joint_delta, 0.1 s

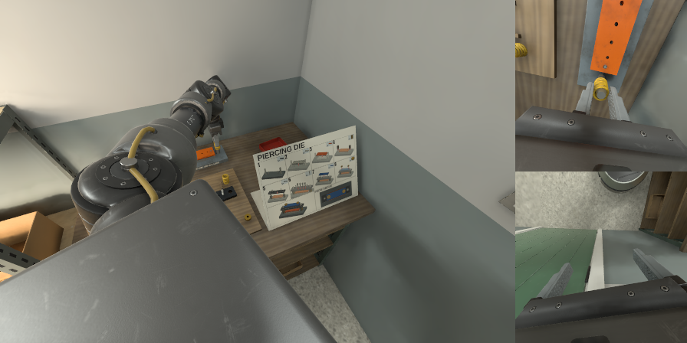R joints 120 43 -113 103 -84 21 147, 512 -342 358, 0 0 -100, 0 100 0, 110. L joints 74 55 -128 17 -59 44 53, 415 779 98, 0 0 -100, 26 97 0, 27. Torso joints 858. Base. Head 52 48. Camera 100 62 722, 42 53 -74, 78 -62 0

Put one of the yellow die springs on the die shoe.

L457486474489575536564489 B500500500
